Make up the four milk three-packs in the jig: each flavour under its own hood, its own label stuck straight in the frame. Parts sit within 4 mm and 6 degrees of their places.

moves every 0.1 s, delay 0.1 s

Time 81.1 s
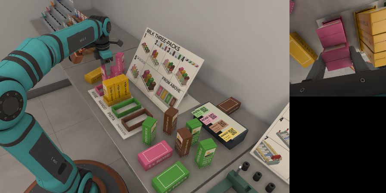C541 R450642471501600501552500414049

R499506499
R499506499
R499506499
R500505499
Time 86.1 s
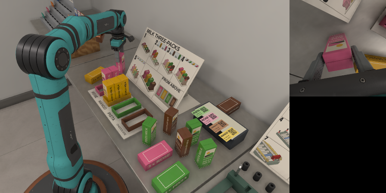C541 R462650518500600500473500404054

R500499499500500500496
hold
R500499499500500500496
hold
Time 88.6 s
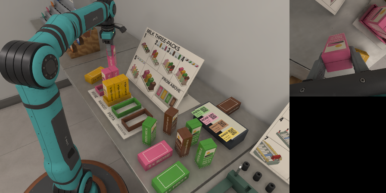C541 R450635506501600501494501400048

R458497453499477500500
R461498452499477500500
R469498451500478501500
R479499451500478501500
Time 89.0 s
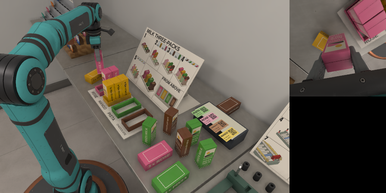C541 R436634491501600500521500402048

R491500452500480501500
R501502455500481500500
R507503459500484500500
R510504463499486500500
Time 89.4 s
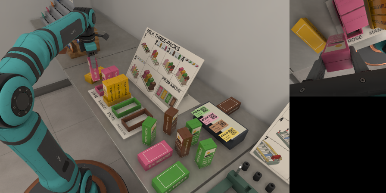C541 R433635475500600501544501410048

R512505471499489500500
R514507478499492500500
R515507487500495500500
R514506494
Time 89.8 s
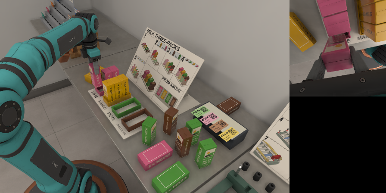C541 R438637466500600500555500416048

R509503498
R505500500500500499500
hold
hold
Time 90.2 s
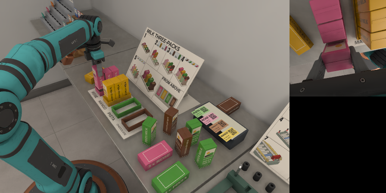C541 R441639465500600500556500417048

hold
R499499499
hold
R499500499
R499500500
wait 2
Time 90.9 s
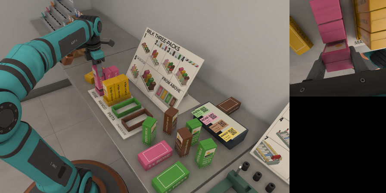C541 R441639465500600500556500417048

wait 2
R500500499
R501502500
R502504501
R503505501
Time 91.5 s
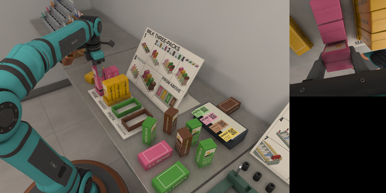C541 R441640465500600500556500417048

R502505500
R501505499
R500505499
R500506500
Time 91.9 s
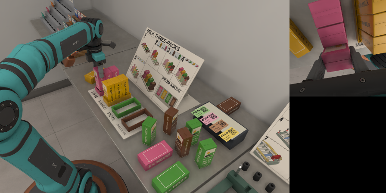C541 R442642466500600500556500417048

R500506500
R500506500
R500505499
R500505499
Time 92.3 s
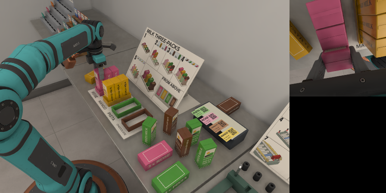C541 R442644466500600500556500417048

R500505499
R499506499
R499505499
R499503500
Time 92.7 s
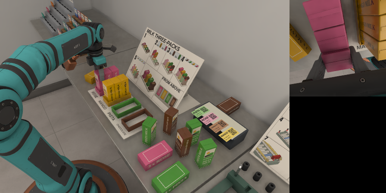C541 R442647466500600500556500417048

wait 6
R500498499
hold
hold
R500499499500500500514
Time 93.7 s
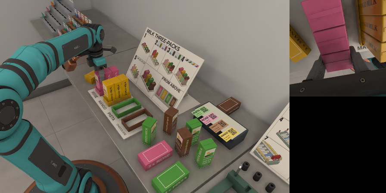C541 R442648466500600500556500417048

R500499499500500500513
hold
R499499499
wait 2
R499495499
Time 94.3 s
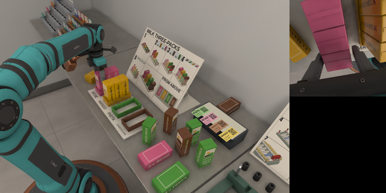C541 R442648466500600500556500417061

R499487499
R498476499
R499465500
R504458500500502500500
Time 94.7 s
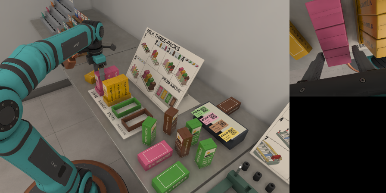C541 R442643466500600500556500417061

R513453501500504500500
R525454502500509500500
R538459503500514500500
R547464504500518500500
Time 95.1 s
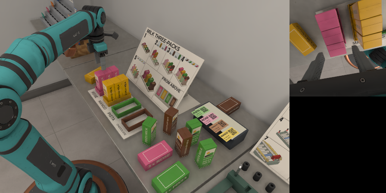C541 R447628466500600500551501414061

R552467505500519499500
R553466505500520499500
R554465505499520499500
R555466504499520499500
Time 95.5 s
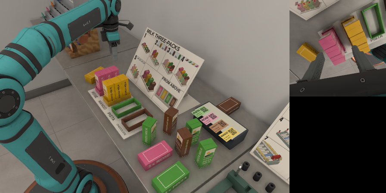C541 R464617468499600501531501405061

R557467503500520499500
R557468503500520499500
R557467504500520499500
R557468506499520499500
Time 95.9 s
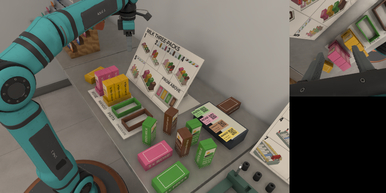C541 R483606470499600500508500400061

R558472508500520499500
R560476510500520499500
R561481512500520499500
R562486513500520499500
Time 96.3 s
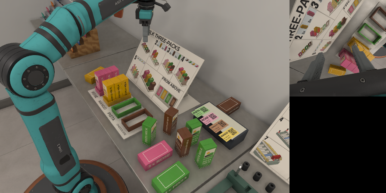C541 R502596473500600500484500401061

R562491513500519499500
R562495513500519500500
R561499514500518500500
R561501516500518499500
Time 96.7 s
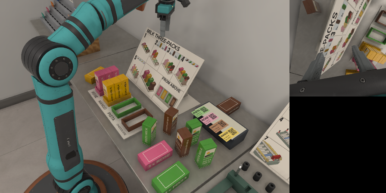C541 R523593478499600500463500407061

R562502517500517499500
R561505516500517499500
R559512516500516499500
R551525513500513499500
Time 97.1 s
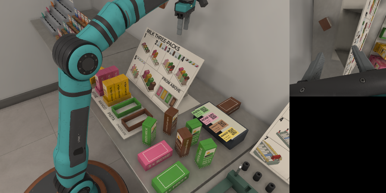C541 R544595484500600500444500417061

R539540511500509499500
R525552506
R511559503
R503561500500499500500
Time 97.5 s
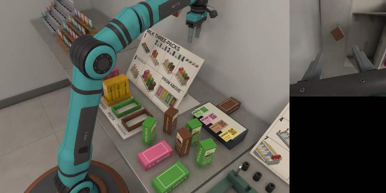C541 R557608487500600500436500423061

R500560499500497500500
R500556498500496500500
R500552498501495500500
R499546498501494500500
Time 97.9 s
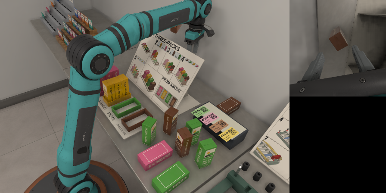C541 R558629487500600499438499421061

R499541499501493500500
R499535499500492499500
R499528499500493499500
R498522498500494500500
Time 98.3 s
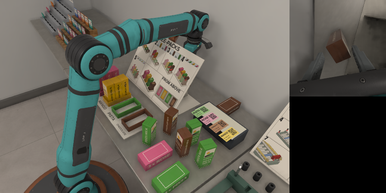C541 R558643487500600500445500416061

R498516498500495500500
R499511499
R499506499500498500500
hold
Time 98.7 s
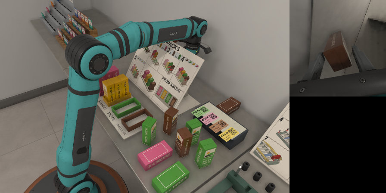C541 R557649487500600500450500414061

hold
hold
R500498499500500500496
hold
hold
